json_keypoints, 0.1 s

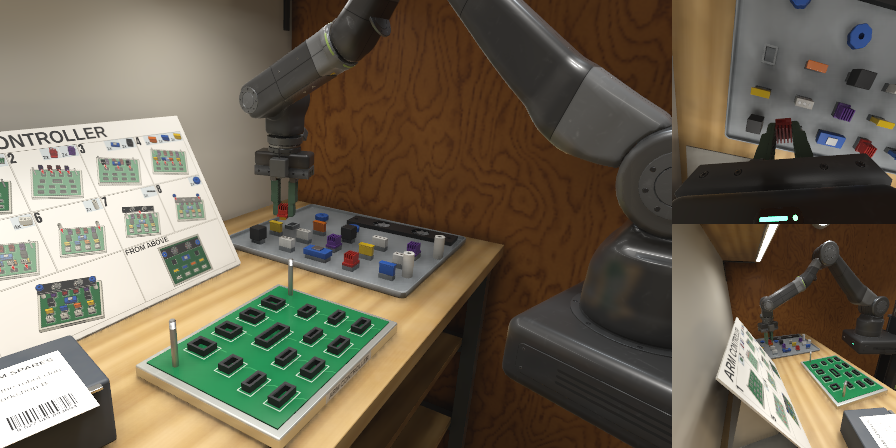R 701 106 80, 1 0 -100, -78 -63 0, 21. Base. Camera -105 638 375, 73 -61 -32, -63 -78 4
{"arm": {"points": [699.5, 106.5, 199.8, 716.5, 118.9, 79.9, 684.6, 93.3, 79.7]}, "base": [0.0, 0.0, 0.000]}

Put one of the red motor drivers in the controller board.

{"arm": {"points": [663.4, 143.1, 202.0, 670.0, 150.1, 81.9, 656.7, 135.2, 82.0]}, "base": [0.0, 0.1, 0.000]}
